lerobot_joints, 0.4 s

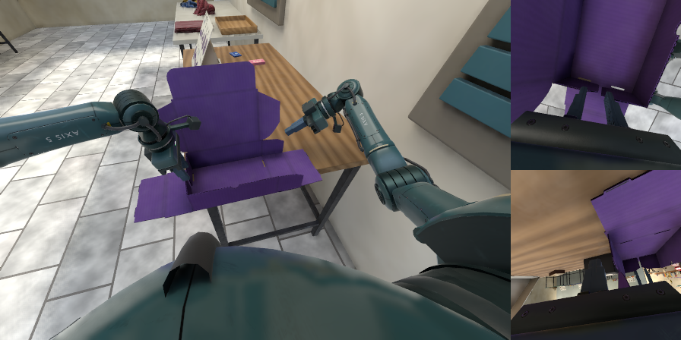R joints 45 30 -11 63 -101 92 -74, 587 -264 856, 20 73 -65, -97 23 -4, 0. L joints 89 33 -96 98 -94 74 -23, 487 88 859, 11 -14 -98, -99 -3 -11, 33. Torso joints 329. Base. Head -14 49. Camera 104 -20 1254, 64 -16 -75, -25 -97 0
{"right_j1.pos": 44.8, "right_j2.pos": 30.3, "right_j3.pos": -11.4, "right_j4.pos": 62.8, "right_j5.pos": -101.2, "right_j6.pos": 92.3, "right_j7.pos": -74.1, "right_grip.pos": 0, "left_j1.pos": 88.8, "left_j2.pos": 32.9, "left_j3.pos": -95.7, "left_j4.pos": 98.1, "left_j5.pos": -94.5, "left_j6.pos": 73.7, "left_j7.pos": -22.9, "left_grip.pos": 30, "t1.pos": 328.7, "forward.pos": 0.0, "left.pos": 0.0, "turn_left.pos": 0.0, "pan.pos": -14.4, "tilt.pos": 48.8}

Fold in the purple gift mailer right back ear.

{"right_j1.pos": 38.9, "right_j2.pos": 29.0, "right_j3.pos": -14.0, "right_j4.pos": 72.4, "right_j5.pos": -104.0, "right_j6.pos": 86.2, "right_j7.pos": -75.9, "right_grip.pos": 0, "left_j1.pos": 88.3, "left_j2.pos": 32.7, "left_j3.pos": -96.1, "left_j4.pos": 97.8, "left_j5.pos": -94.7, "left_j6.pos": 73.5, "left_j7.pos": -23.0, "left_grip.pos": 31, "t1.pos": 328.3, "forward.pos": 0.0, "left.pos": 0.0, "turn_left.pos": 0.0, "pan.pos": -14.4, "tilt.pos": 48.8}
